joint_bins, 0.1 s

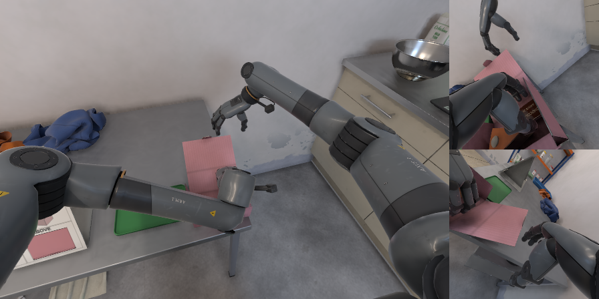R joints 63 37 -49 53 99 -70 -70, 704 -163 905, 10 0 -100, 9 100 1, 78, tips 16 0 124, 28 93 125, 6 95 125, -17 95 121. L joints 77 20 -102 101 32 -76 115, 487 -119 837, 2 0 -100, -100 2 -2, 53, tips 17 -9 124, 26 -78 125, 6 -78 125, -15 -77 121. Torso joints 670. Base. Camera 128 -18 1425, 67 -14 -73, -21 -98 0

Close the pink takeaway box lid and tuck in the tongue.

129 124 126 127 126 131 131 158 128 128 128 128 128 128 128 126 128 128 128 128 135 134 134 138 136 123 125 137 128 128 128 128 127 128 128 127 128 128 126 128 127 128 128 128
